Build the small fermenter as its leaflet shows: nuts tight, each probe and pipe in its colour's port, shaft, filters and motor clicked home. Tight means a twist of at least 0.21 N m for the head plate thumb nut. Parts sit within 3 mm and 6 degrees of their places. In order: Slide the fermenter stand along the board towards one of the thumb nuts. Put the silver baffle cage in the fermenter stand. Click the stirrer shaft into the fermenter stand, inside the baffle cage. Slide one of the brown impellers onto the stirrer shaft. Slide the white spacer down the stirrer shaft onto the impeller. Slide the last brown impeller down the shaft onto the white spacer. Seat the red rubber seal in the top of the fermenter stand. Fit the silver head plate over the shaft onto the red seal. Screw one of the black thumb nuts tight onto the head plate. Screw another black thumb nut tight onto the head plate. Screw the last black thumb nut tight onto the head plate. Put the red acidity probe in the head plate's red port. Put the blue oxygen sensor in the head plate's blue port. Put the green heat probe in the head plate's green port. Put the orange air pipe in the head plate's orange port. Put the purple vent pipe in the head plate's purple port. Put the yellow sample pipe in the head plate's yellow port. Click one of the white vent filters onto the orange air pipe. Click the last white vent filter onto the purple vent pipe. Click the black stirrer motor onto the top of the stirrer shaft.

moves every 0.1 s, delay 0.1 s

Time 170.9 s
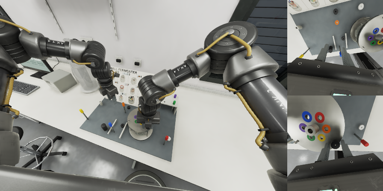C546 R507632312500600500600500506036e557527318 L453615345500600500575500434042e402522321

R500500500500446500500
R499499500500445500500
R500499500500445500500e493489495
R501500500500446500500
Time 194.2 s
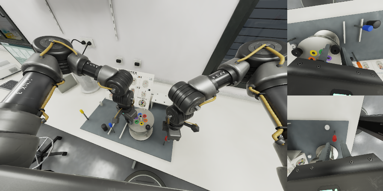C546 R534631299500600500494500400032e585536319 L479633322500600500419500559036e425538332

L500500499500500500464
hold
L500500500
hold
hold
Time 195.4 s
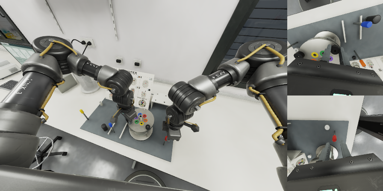C546 R534630299500600500494500400032e585536319 L478633321500600500435500576026e425538332

L500499500500554500500
L500499500500555500500
L500499500500555500500e502495499
L500499500500555500500
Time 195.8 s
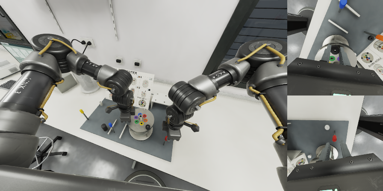C546 R534630299500600500494500400032e585536319 L478633321500600500499500600026e425536331

L500499500500555500500
L500499500500555500500e503495499
L500499500500555500500
L500499500500555501500
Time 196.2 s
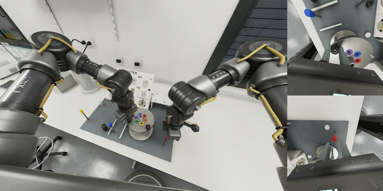C546 R534630299500600500494500400032e585536319 L478634321500600500578500562026e426535331

L500499500500555501500e504494499
L500499500500555500500
L500499500500556500500
L500499500500555500500e502495499
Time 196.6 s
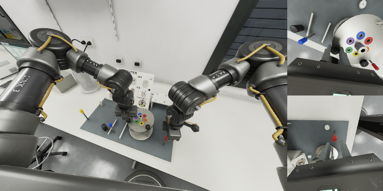C546 R534630299500600500494500400032e585536319 L478633322500600500599500485026e427533331

L500499500500554500500
L499499500500554500500
L499499500500555500500e502495499
L499499500500555500500
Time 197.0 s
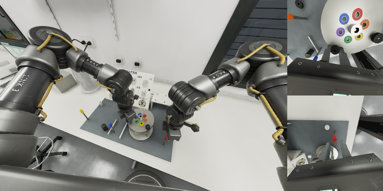C546 R534630299500600500494500400032e585536319 L478633322500600500557500418026e427532330

L499499500500555500500
L499499500500555500500
L499499500500554500500e503493498
L499499500500555500500
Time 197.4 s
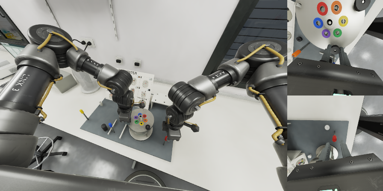C546 R534631299500600500494500400032e585536319 L478634321500600500480500402026e428531330

L499499500500555500500
L499499500500556500500
L499499500500555500500e505494498
L499499501500555500500
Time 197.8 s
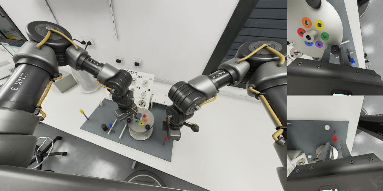C546 R534630299500600500494500400032e585536319 L478634321500600500415500447026e429529330

L500499501501552500514
L500499501501533500510
hold
hold
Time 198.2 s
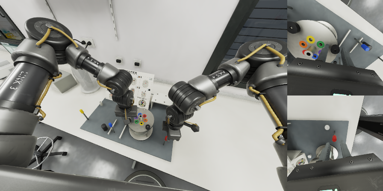C546 R534630299500600500494500400032e585536319 L478633322500600500400500504037e430527329

L500500499500496500500
L500499499500477500500
L500499499500457500500
L500500500500447500500e499502501
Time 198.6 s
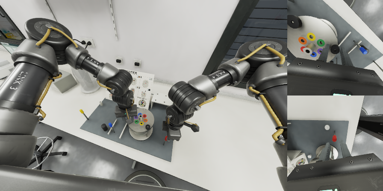C546 R534630299500600500494500400032e585536319 L478633322500600500402500481036e430527330

L500501500500445500500
L501500500500445500500
L501500500500445500500e498504501
L500500499500445500500
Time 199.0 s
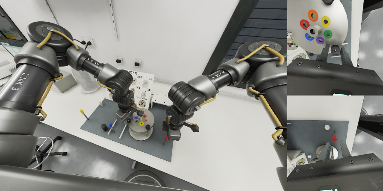C546 R534631299500600500494500400032e585536319 L479633322500600500446500416036e429529330

L499500499500446500500
L500500499500445500500e497502501
L500500500500445500500
L500500500500445500500
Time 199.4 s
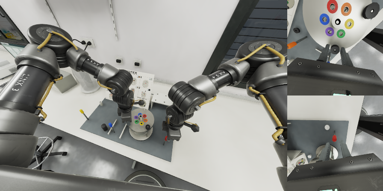C546 R534630299500600500494500400032e585536319 L479633321500600500523500403036e428531330

L500500501500445500500e498502500
L499500500500445500500
L499499500500444500500
L500499499500446500500
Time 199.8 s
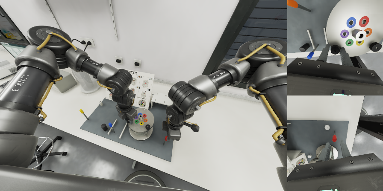C546 R534630299500600500494500400032e585536319 L478633321500600500587500451036e427531330

L500500500500446500500e502502500
L500500500500445501500
L501500500500445501500
L501500500500445500500
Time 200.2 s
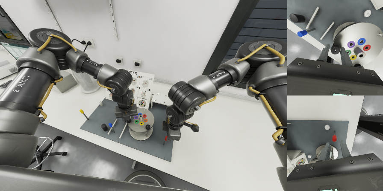C546 R534630299500600500494500400032e585536319 L478633322500600500596500529036e427533331

L500500500500446500500
L499500499500445500500e499502500
L500500500500445500500
L501499500500446500500
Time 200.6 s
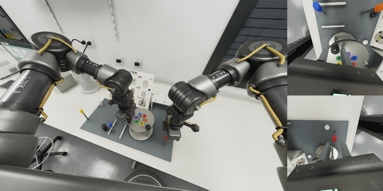C546 R534630299500600500494500400032e585536319 L478633321500600500545500589036e426535331

L500499500500445500500e500502500
L500500500500445500500
L500500500500445500500
L500500500500445500500
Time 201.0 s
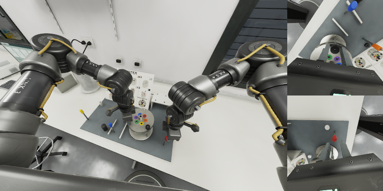C546 R534630299500600500494500400032e585536319 L479633322500600500466500594036e425536331

L500500500500448500500e501501500
L500500500500467500500
hold
L500500499
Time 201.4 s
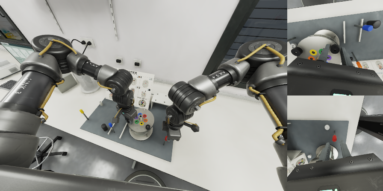C546 R534630299500600500494500400032e585536319 L479633322500600500419500559036e425537331

L500500499500500500464
hold
hold
hold
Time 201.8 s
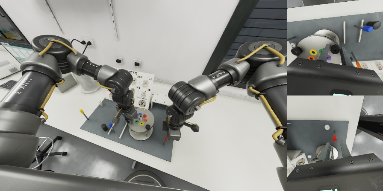C546 R534630299500600500494500400032e585536319 L479633322500600500419500559029e425537331

hold
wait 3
L500500500500523500500
L500500500500545500500
L500500500500555500500
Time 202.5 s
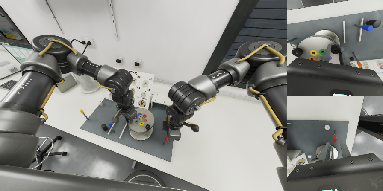C546 R534630299500600500494500400032e585536319 L479633322500600500421500561026e425537331

L500500500500555500500e502495499
L500500500500554500500
L500499500500555500500
L500499500500555500500
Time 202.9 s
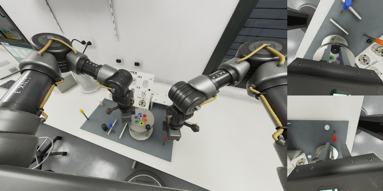C546 R534630299500600500494500400032e585536319 L479633322500600500499500600026e425536331

L500500500500555500500e503495499
L500500500500554500500
L500500500500555500500
L500500500500555500500
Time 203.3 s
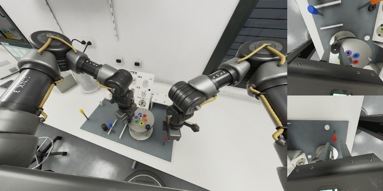C546 R534630299500600500494500400032e585536319 L479633322500600500572500570026e426534331

L500500500500555500500e504494499
L500500500500555500500
L500499500500554500500
L500499501500554500500
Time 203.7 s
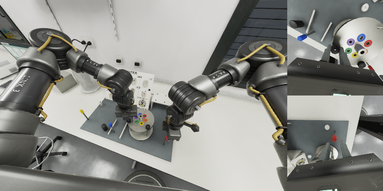C546 R534630299500600500494500400032e585536319 L479633321500600500600500495026e427533331

L500499501500555500500e503494499
L500499501501555500500
L500499500501556500500
L500499500500555500500
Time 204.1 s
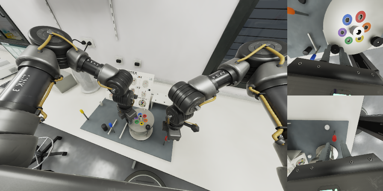C546 R534630299500600500494500400032e585536319 L479633322500600500573500431026e428531331

L500499500500555500500e504494498
L500499500500554500500
L500499500500556500500
L500499500500555500500
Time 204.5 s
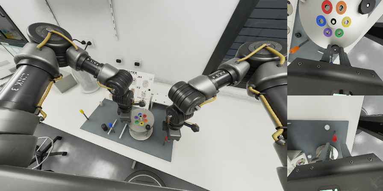C546 R534630299500600500494500400032e585536319 L478633321500600500501500400026e429530330

L500499500500555500500e503494499
L500499500500555500500
L500499500500555500500
L500499500500555500500e502495498
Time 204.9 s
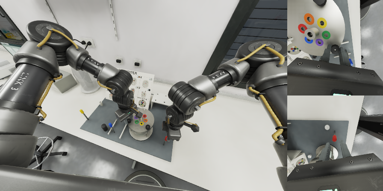C546 R534631299500600500494500400032e585536319 L478634322500600500421500439026e429528330

L500499499500551500514
L500499499500533500510
L500499499500512500500
hold
